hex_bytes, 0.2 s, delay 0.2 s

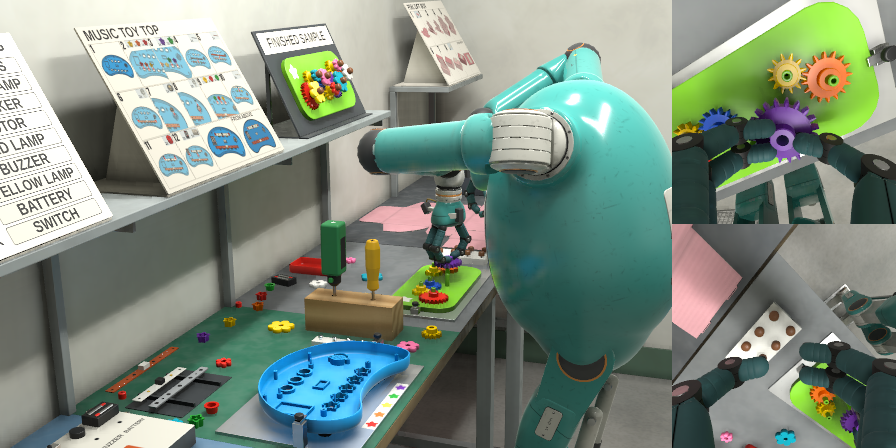R 348 554 2174, 0 100 0, 40 0 -92, 25, tips 0 -22 130, 12 21 131, -12 21 131. L 243 614 1988, 0 100 0, 80 0 60, 13, tips 0 16 129, 12 -15 131, -12 -13 130. Base. Camera 677, -1 25 97, 100 3 0

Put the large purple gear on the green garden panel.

800800800800800800CCE8008008008008008008008008007FE7FA833800800800FFF800800800800800800800800800800800800
